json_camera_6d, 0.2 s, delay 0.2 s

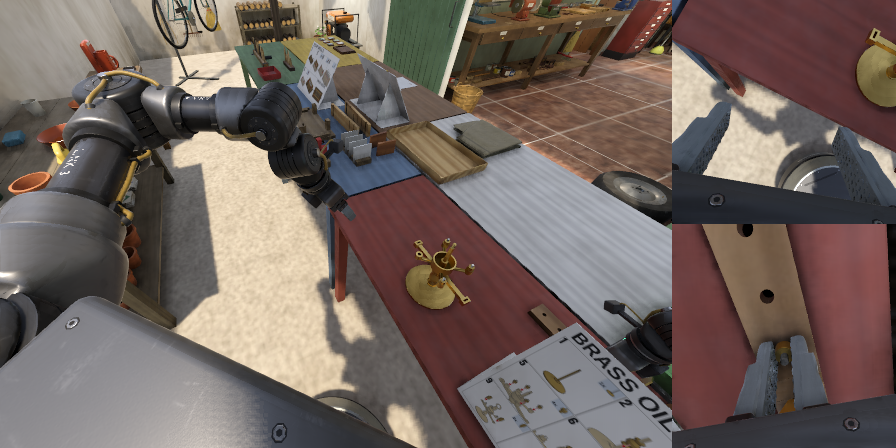R 639 336 606, 0 66 75, 93 -27 24, 13. L 7 -48 625, 38 35 86, 62 59 -52, 84. Base. Camera 711, 0 -66 -75
{"right": {"position": [0.639, 0.336, 0.606], "rotation": [-0.359, -0.699, 0.618, 0.933, -0.270, 0.237], "gripper": 0.013}, "left": {"position": [0.007, -0.048, 0.625], "rotation": [0.686, -0.728, -0.013, 0.618, 0.591, -0.518], "gripper": 0.084}, "base": [0.000, 0.000, 0.000]}

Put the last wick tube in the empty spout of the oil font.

{"right": {"position": [0.637, 0.304, 0.575], "rotation": [-0.372, -0.696, 0.614, 0.928, -0.280, 0.244], "gripper": 0.000}, "left": {"position": [0.007, -0.048, 0.625], "rotation": [0.686, -0.728, -0.012, 0.618, 0.591, -0.518], "gripper": 0.084}, "base": [0.000, 0.000, 0.000]}
